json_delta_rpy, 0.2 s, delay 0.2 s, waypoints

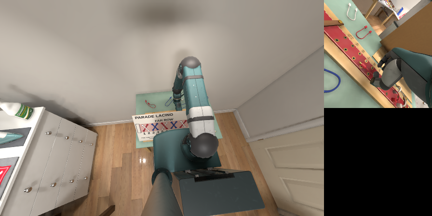R 403 -14 52, -1 10 -100, -99 -12 0, 9, tips 18 30 106, 18 64 108, 6 43 74. Base. Head -6 63. Camera 3 167 965, 45 -4 -89, -10 -100 0

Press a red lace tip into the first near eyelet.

{"arm": {"position": {"x": 4.0, "y": -10.4, "z": -20.0}, "rotation": {"roll": 0.2, "pitch": 0.0, "yaw": -0.1}, "grip": 0.02, "thumb": {"thumb_x": 0.0, "thumb_y": 5.0, "thumb_z": 0.0}, "index": {"index_x": 0.9, "index_y": -6.6, "index_z": 0.1}, "middle": {"middle_x": -0.1, "middle_y": 0.3, "middle_z": 0.4}}}
